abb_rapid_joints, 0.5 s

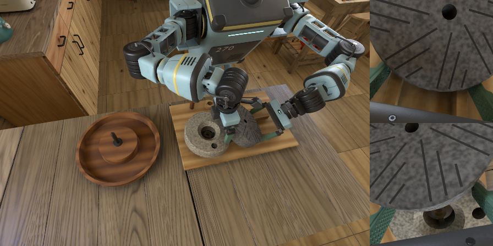R joints 129 46 -88 95 103 -95 144, 531 -235 103, -4 11 -99, 100 -6 -4, 110. L joints 116 20 -93 84 -60 46 -42, 536 -85 40, -7 -76 -65, -100 5 4, 110. Torso joints 382. Base. Camera 818 -470 634, -52 17 -84, 26 96 3
T_ROB_R: MoveAbsJ [128.5,45.8,-88.1,94.6,103.1,-94.9,143.8], vmax, fine, tool0;
T_ROB_R: g_MoveTo 110.0;
T_ROB_L: MoveAbsJ [115.7,19.6,-92.9,83.9,-59.6,45.5,-42.3], vmax, fine, tool0;
T_ROB_L: g_MoveTo 110.0;
Set_torso [381.9];
Set_base [0.0,0.0,0.0];

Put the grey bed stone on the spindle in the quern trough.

T_ROB_R: MoveAbsJ [127.9,45.1,-88.2,94.7,102.7,-94.2,144.4], vmax, fine, tool0;
T_ROB_L: MoveAbsJ [115.7,18.9,-92.7,83.4,-59.5,45.4,-42.0], vmax, fine, tool0;
